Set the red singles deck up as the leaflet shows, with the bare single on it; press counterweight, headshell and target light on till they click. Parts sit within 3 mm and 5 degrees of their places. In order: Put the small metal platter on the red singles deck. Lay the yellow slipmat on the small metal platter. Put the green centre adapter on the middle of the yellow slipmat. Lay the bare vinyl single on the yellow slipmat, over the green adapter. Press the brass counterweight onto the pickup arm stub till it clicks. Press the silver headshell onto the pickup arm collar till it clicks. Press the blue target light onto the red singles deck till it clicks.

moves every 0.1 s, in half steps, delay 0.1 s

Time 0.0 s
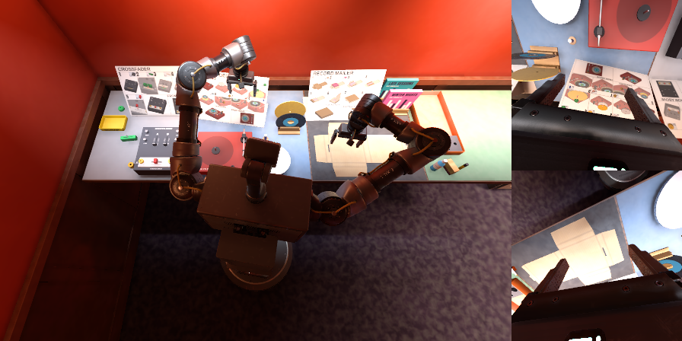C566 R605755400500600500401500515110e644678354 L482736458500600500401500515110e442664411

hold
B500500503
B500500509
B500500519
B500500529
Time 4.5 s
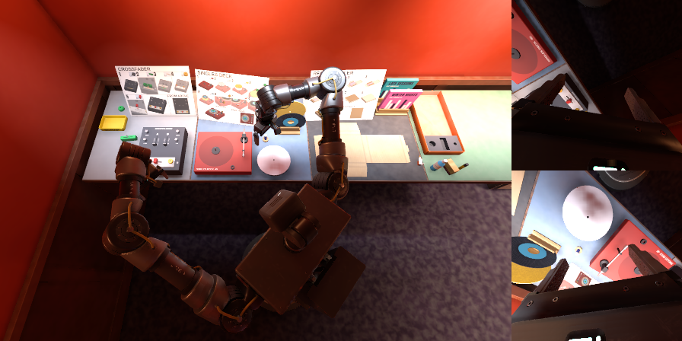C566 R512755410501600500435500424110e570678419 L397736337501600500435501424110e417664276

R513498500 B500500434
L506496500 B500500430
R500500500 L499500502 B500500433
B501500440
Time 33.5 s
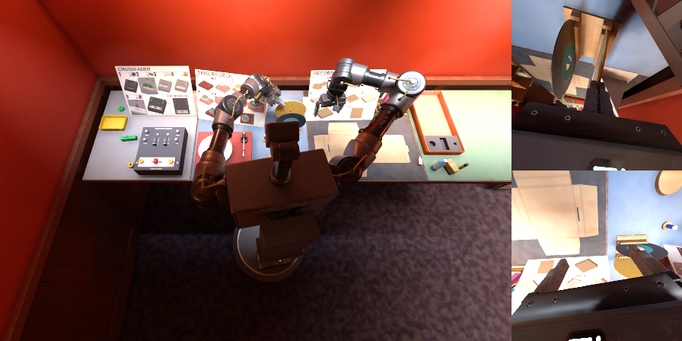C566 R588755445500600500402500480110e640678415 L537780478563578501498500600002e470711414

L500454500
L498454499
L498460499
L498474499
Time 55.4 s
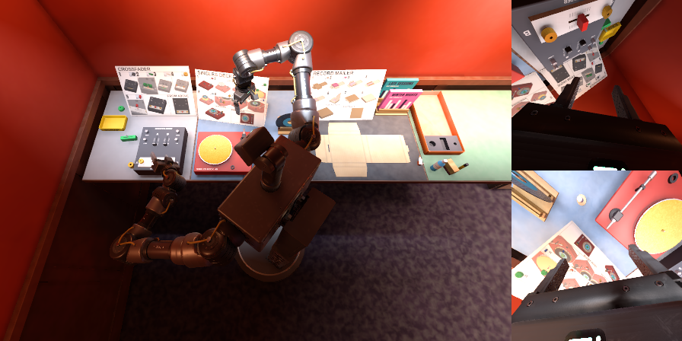C566 R480755453500600500443500418110e538678468 L379762381440532573435427480059e383741269

B500500582
B500500580
B500500578
R502500501 B500500574
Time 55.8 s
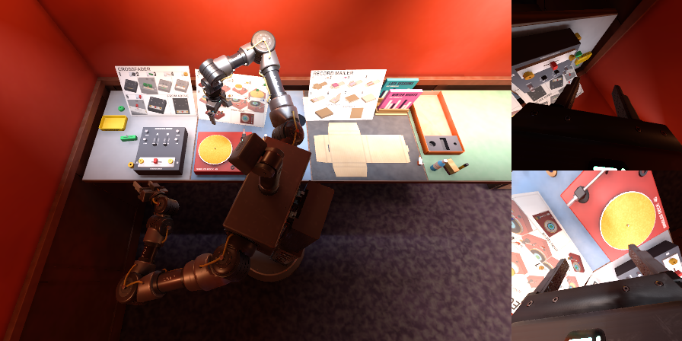C566 R448755439500600500465500406110e501678467 L368762344424532557442427465059e398741236

B500500568
B501500563
B501500556
R501500503 B500500547
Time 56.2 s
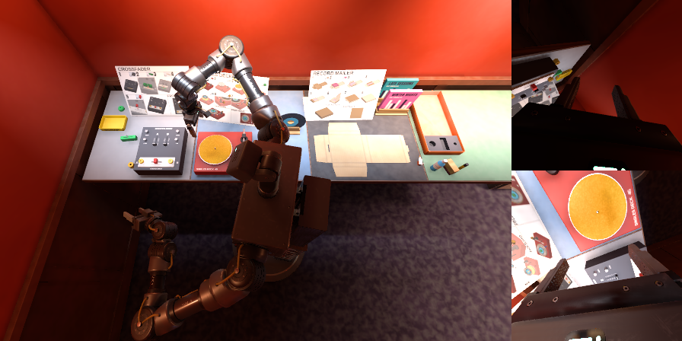C566 R427755422500600500483500402110e470678459 L365762315415532542449427454059e417741212

L501500503 B500500539
B500500529
L501498504 B500500521
R501500503 B500500511
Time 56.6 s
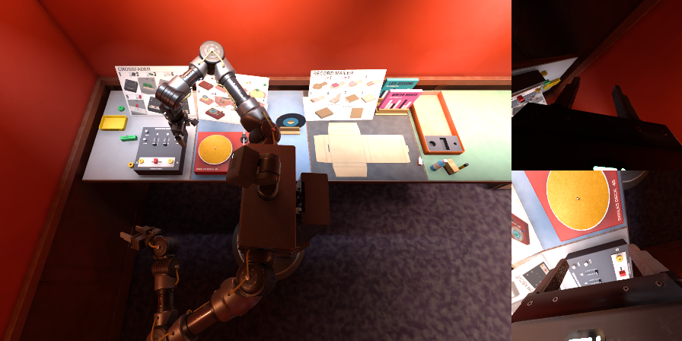C566 R412755408500600500497500400110e453678452 L367762293410532530456427448059e430741200

L499500504 B503500503
R501500503 B510500499
B520500499
B531500500
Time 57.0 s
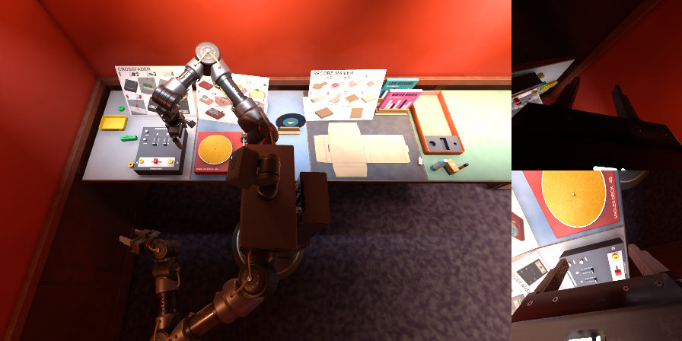C566 R410755406500600500499500400110e449678451 L366762290409532528458427447059e431741199

R492504499 B541500500
B549500500
B556500500
B561500500
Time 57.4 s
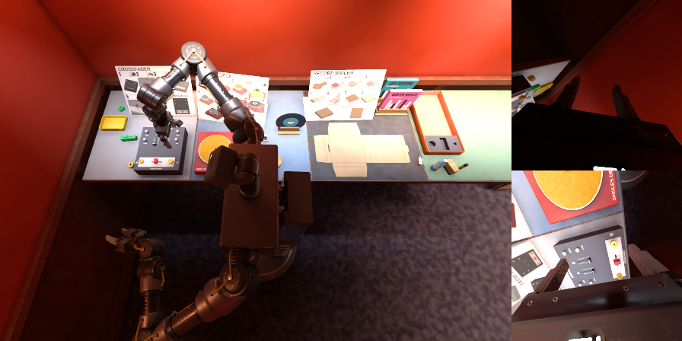C566 R393755407500600500498500400110e433678451 L349762291410532528457427447059e414741199

B566500500
B568500500
B570500500
B569500500
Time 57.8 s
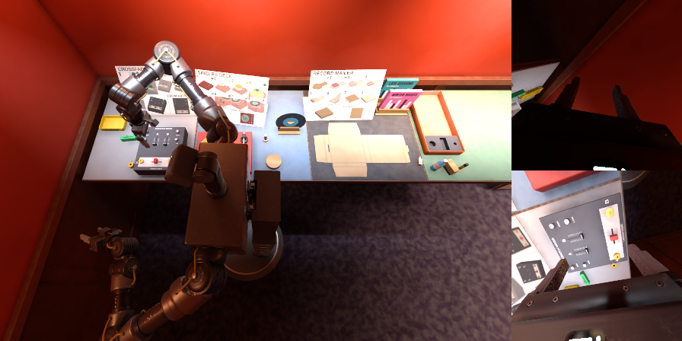C566 R366755407500600500498500400110e406678452 L322762291410532528458427447059e387741200

B567500500
B562500500
B557500500
B549500500
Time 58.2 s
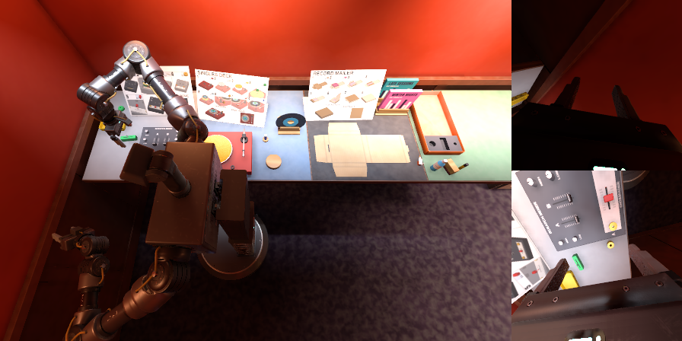C566 R337755408500600500498500400110e377678452 L293762292410532528457427447059e358741200

B543500500
B534500500
B522500500
B512500500
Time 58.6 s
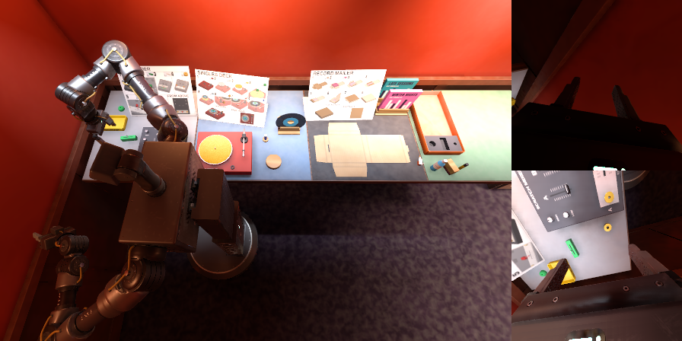C566 R320755408500600500498500400110e359678452 L276762292410533528457427447059e340741201

B504500498
B500500494
B499500488
B500500482
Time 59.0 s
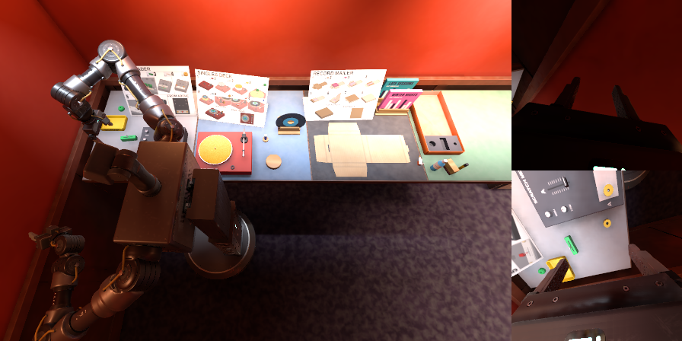C566 R317755408500600500498500400110e357678453 L272762293410532528457427447059e336741201

B500500477
B500500471
L501498503 B500500465
R504498501 B500500460
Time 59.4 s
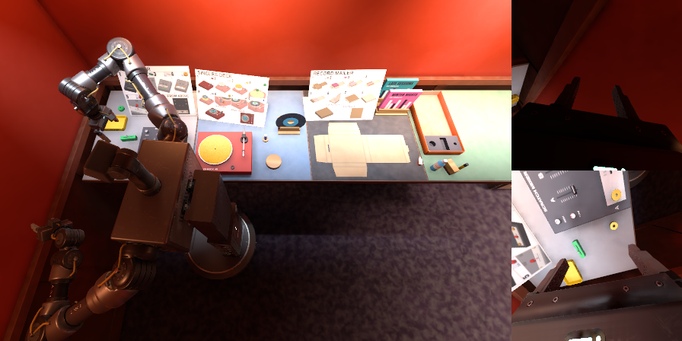C566 R321755414500600500493500400110e365678457 L270762301411533533454427449059e329741207

B500500456
R501500503 L499500502 B500500450
B500500444
B500500441
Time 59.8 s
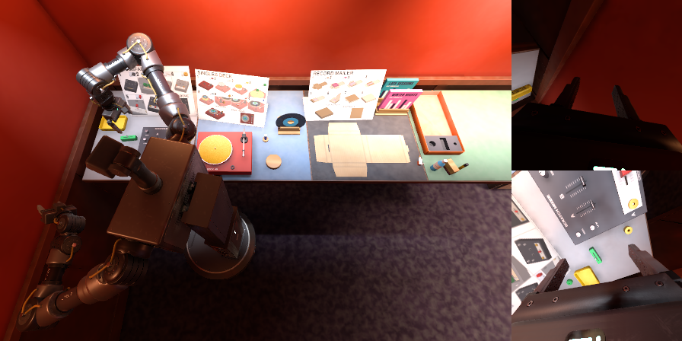C566 R336755428500600500479500402110e385678464 L270762324417532545448427456059e315741221

B500500437
B500500432
R502500501 L502500501 B500500428
B500500426
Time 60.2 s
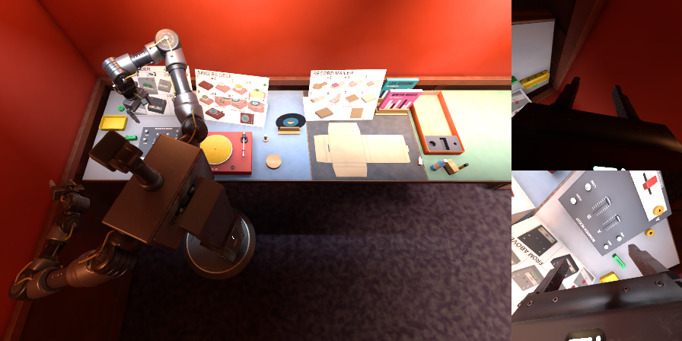C566 R355755442500600500463500407110e413678470 L273762349425532558441427465059e300742244

B500500422
L502498501 B500500419
B500500419
B500500415
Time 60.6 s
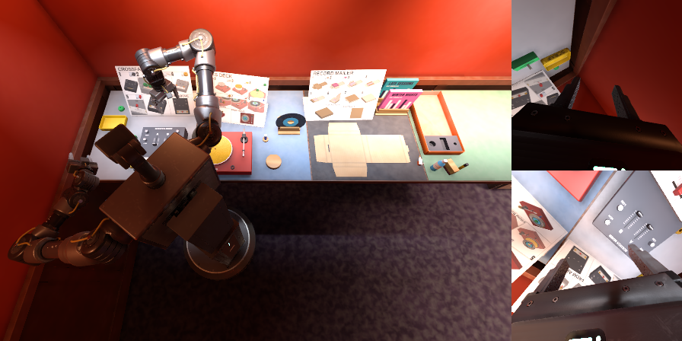C566 R385755455500600500443500418110e448678469 L284762383440532573435427479059e287742275

B500500414
L500500500500502500500 B500500413
B500500413
B500500412
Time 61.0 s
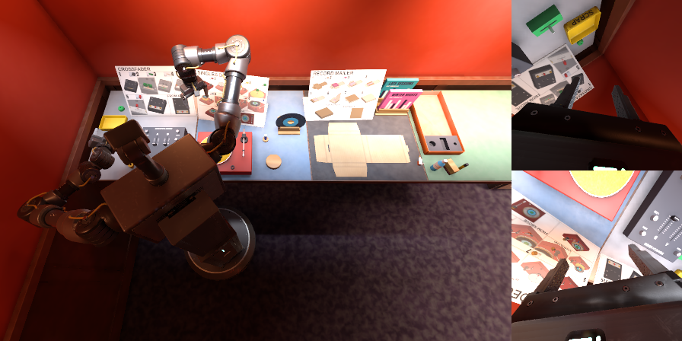C566 R426755462500600500423500437110e485678460 L308762421463532587432427499059e280742312

R501498498 L501498498 B500500411
B500499412
B500499414
B500499415
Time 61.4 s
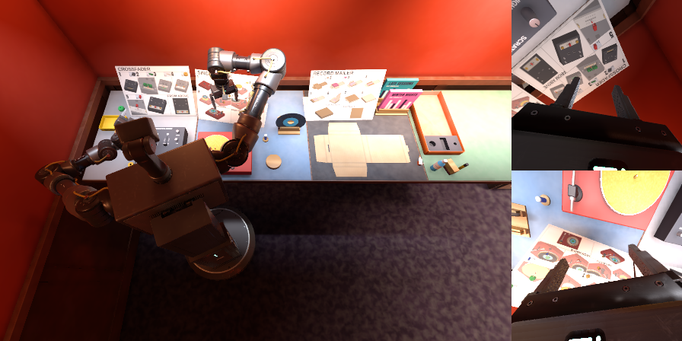C566 R458755458500600500410500456110e520678440 L335762446484532593433427514059e284741350

B500499416
B500499418
B500499421
B499499425
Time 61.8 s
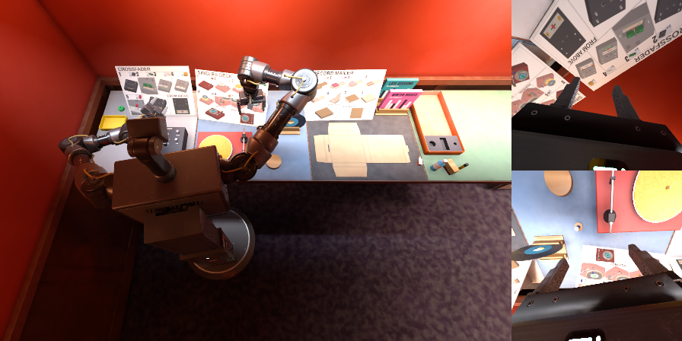C566 R497755444500600500402500483110e548678413 L375762466511532594440427532059e297741385

B499499428
B500499431
B500499434
L498500499 B500499439
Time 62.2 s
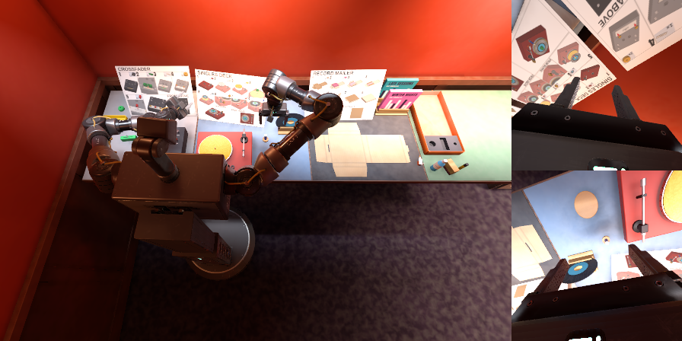C566 R523755426500600500400500504110e566678385 L408762474531532589448427544059e314741412

B500499443
R498500499 B500499448
L498500499 B499499453
B499499459
